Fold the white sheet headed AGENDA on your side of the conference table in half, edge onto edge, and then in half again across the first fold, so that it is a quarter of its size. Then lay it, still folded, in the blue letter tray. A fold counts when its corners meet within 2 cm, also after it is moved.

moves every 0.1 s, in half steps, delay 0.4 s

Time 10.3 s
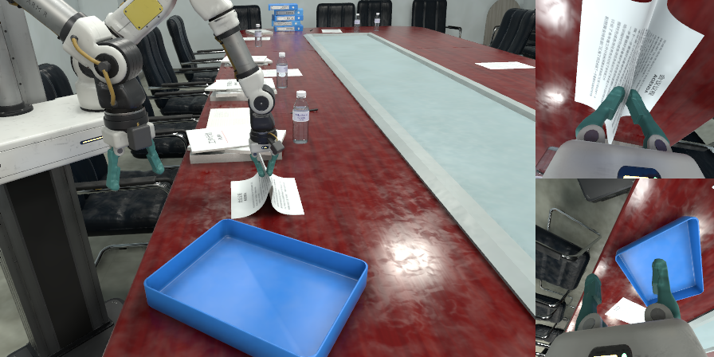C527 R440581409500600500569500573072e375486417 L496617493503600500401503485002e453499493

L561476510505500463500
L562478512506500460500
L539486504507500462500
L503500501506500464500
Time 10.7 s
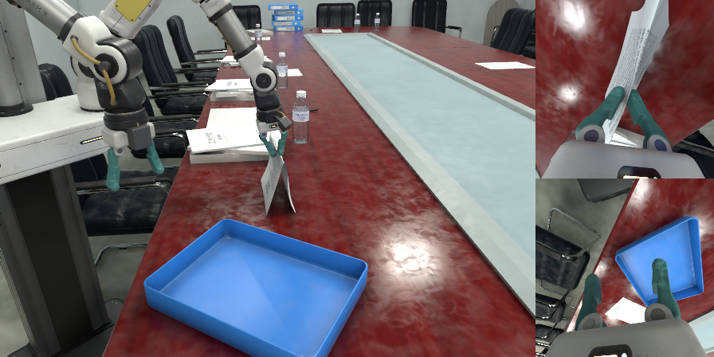C527 R440581409500600500569500573072e375486417 L505605494517599502403517486002e447493492

L463516495504500470500
L437528491503500477500
L425538489502500486500
L426548491503500492500
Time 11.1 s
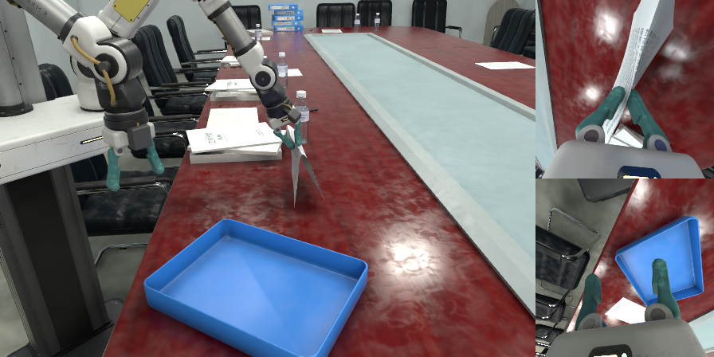C527 R440581409500600500569500573072e375486417 L516600496541591506410541487002e446492489

L433558493e524526480
L441566491
L451574493
L460580494
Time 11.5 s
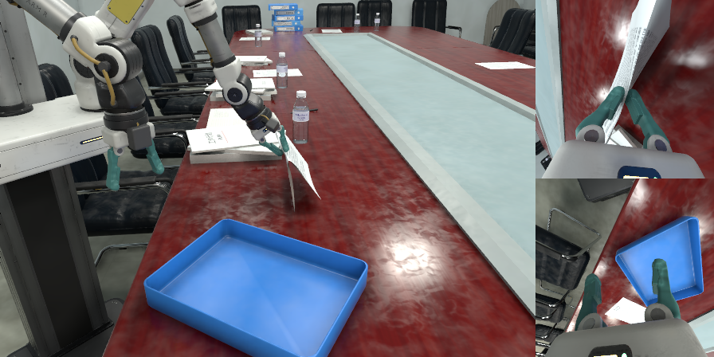C527 R440581409500600500569500573072e375486417 L506605494555583508418556488002e444492482

L472580495
L479580496
L487560499
L493530499
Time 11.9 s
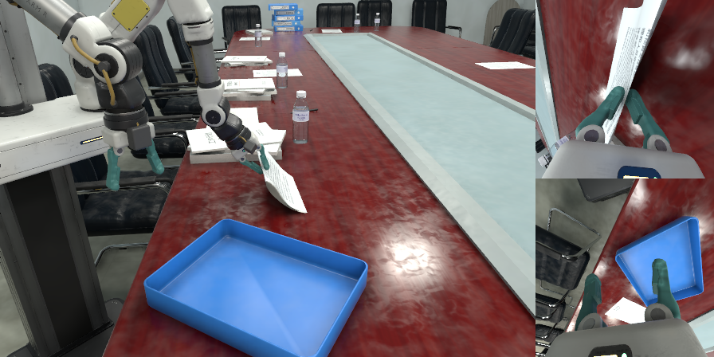C527 R440581409500600500569500573072e375486417 L494618493557582509419557488002e451499477

L497506499
hold
hold
hold
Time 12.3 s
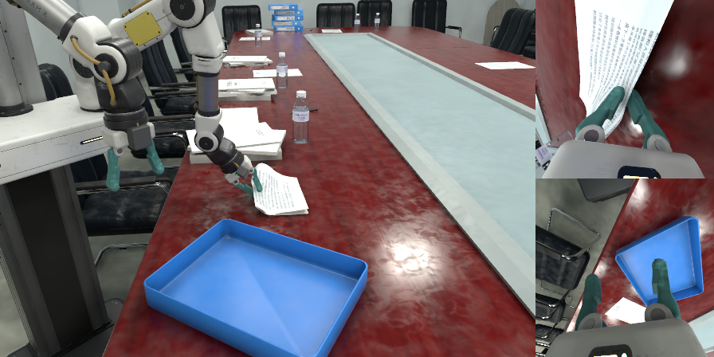C527 R440581409500600500569500573072e375486417 L490633492557582509419557488002e460513474

hold
L500498500496500515512
L502496499494500531528
L504494500493500538500
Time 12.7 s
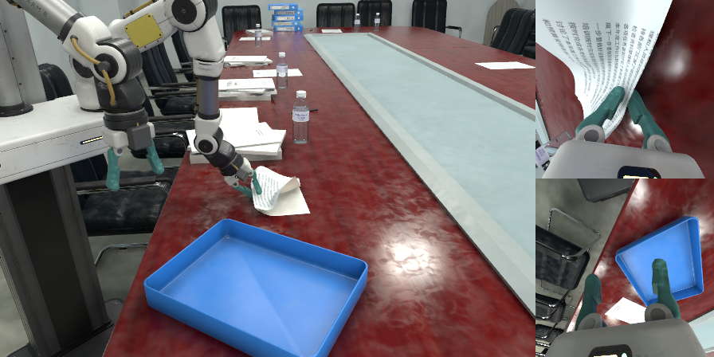C527 R440581409500600500569500573072e375486417 L490633492557582509419557488002e460514474

L503496503494500540540
L503498503494500540540
L505500502495500542540
L507502501496500539540
L507500501496500535540
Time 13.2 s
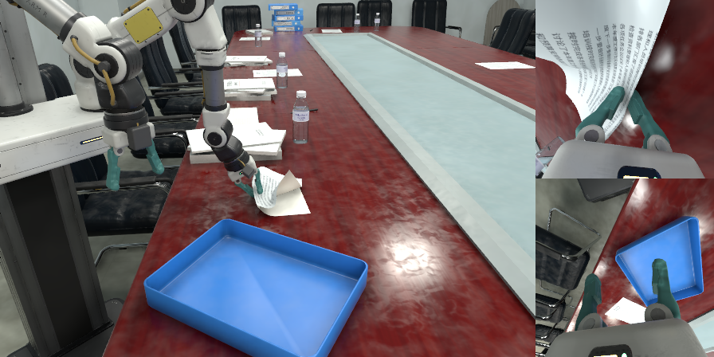C527 R440581409500600500569500573072e375486417 L490633492543590506411543487002e458509479

L503484503495500528528
L503464503495500522500
L509432500497500512500
L513414501498492505500
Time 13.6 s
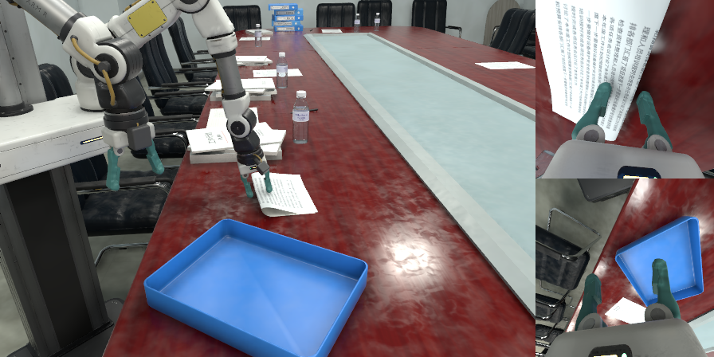C527 R440581409500600500569500573072e375486417 L492632492516599503402516486044e459507490

L509436500501456502500
L503474501500416500500
L500498500500394500500
L498502501500388500500
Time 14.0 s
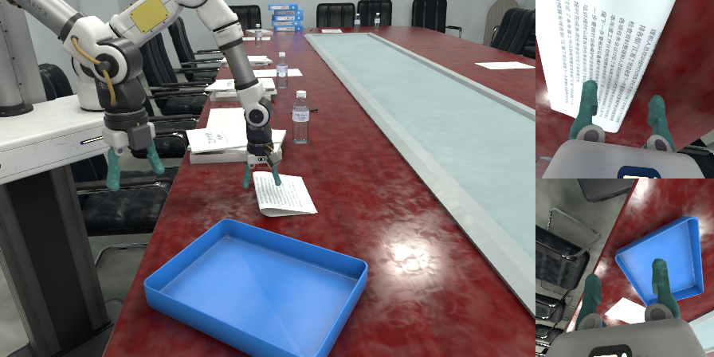C527 R440581409500600500569500573072e375486417 L493625493501600500401501485072e456504496

L497502499500386500500
L497502499500388500500
L498502501500388500500
L498500501500396500500
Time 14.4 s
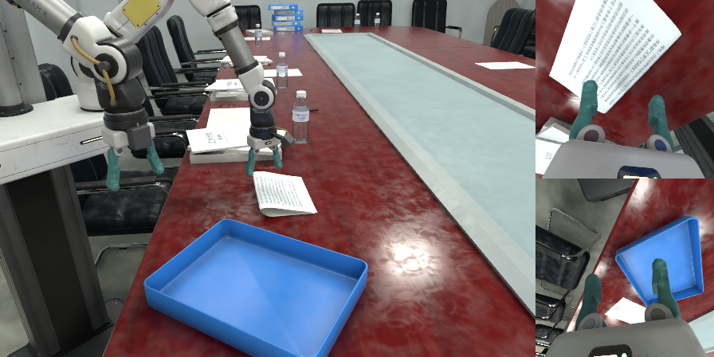C527 R440581409500600500569500573072e375486417 L495617493500600500419500442072e453499493

L498500501500430500500e500504471
hold
hold
hold
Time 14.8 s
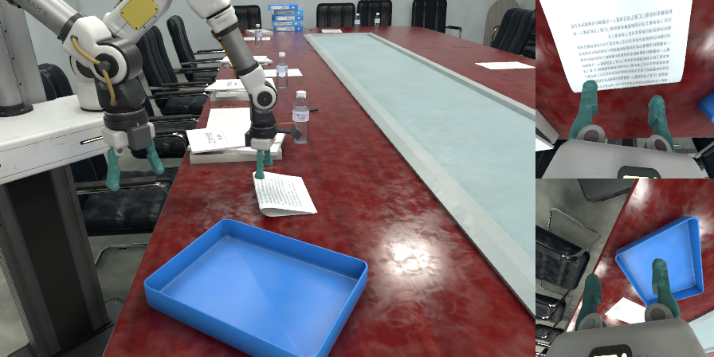C527 R440581409500600500569500573072e375486417 L495617493500600500484500401072e453499487

hold
hold
hold
L496502500
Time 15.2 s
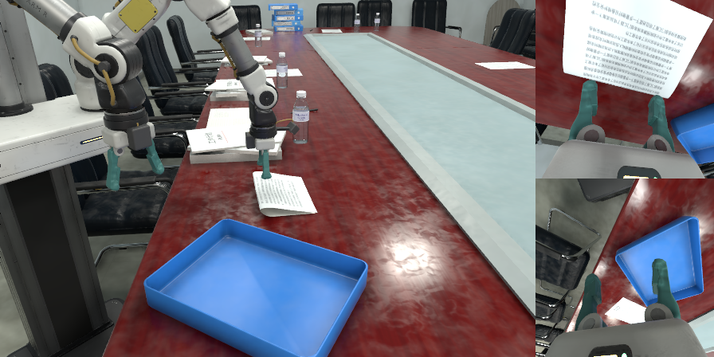C527 R440581409500600500569500573072e375486417 L495617493500600500515500401072e453500483

hold
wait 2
L498534481500502500500
L498566466
L498578466502504499500
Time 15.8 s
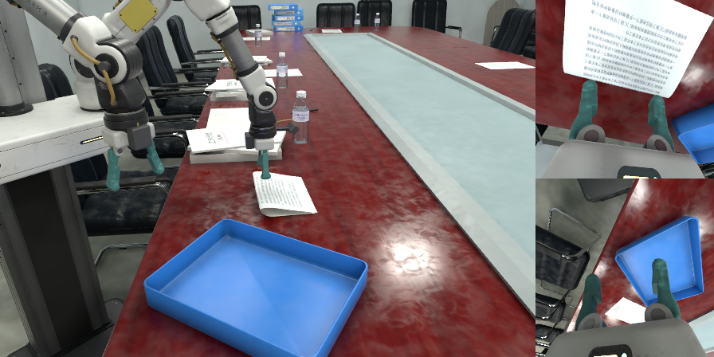C527 R440581409500600500569500573072e375486417 L494617493500600500514500401072e453500483

L499564478
L498548490
L497536497
L497526499
